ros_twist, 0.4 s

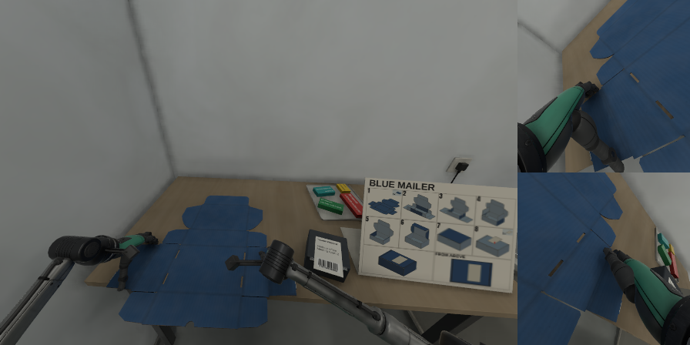R 446 -93 752, -16 -10 -98, 98 -17 -14, 30, tips 55 104 75, 27 144 96, 4 154 101, -17 145 97, -40 123 85. L 530 326 756, -5 1 -100, -99 15 6, 96, tips 15 31 112, 21 -124 112, 4 -125 114, -13 -125 109, -29 -120 90. Base. Camera 164 -9 1289, 86 -9 -50, -9 -100 1

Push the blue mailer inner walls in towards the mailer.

right_twist: {linear: {x: -0.003, y: -0.013, z: 0.033}, angular: {x: -0.01, y: 0.01, z: 0.02}}
right_gripper: {position: 0.028}
right_thumb: {thumb_x: 0.000, thumb_y: 0.000, thumb_z: 0.000}
right_index: {index_x: 0.000, index_y: -0.003, index_z: 0.001}
right_middle: {middle_x: 0.000, middle_y: 0.000, middle_z: 0.000}
right_ring: {ring_x: 0.000, ring_y: 0.000, ring_z: 0.000}
right_little: {little_x: 0.000, little_y: 0.000, little_z: 0.000}
left_twist: {linear: {x: -0.002, y: 0.012, z: 0.031}, angular: {x: 0.00, y: 0.00, z: 0.00}}
left_gripper: {position: 0.096}
left_thumb: {thumb_x: 0.000, thumb_y: 0.000, thumb_z: 0.000}
left_index: {index_x: 0.000, index_y: -0.004, index_z: 0.001}
left_middle: {middle_x: 0.000, middle_y: 0.000, middle_z: 0.000}
left_ring: {ring_x: 0.000, ring_y: 0.000, ring_z: 0.000}
left_little: {little_x: 0.000, little_y: 0.000, little_z: 0.000}
cmd_vel: {linear: {x: 0.000, y: 0.000}, angular: {z: 0.000}}
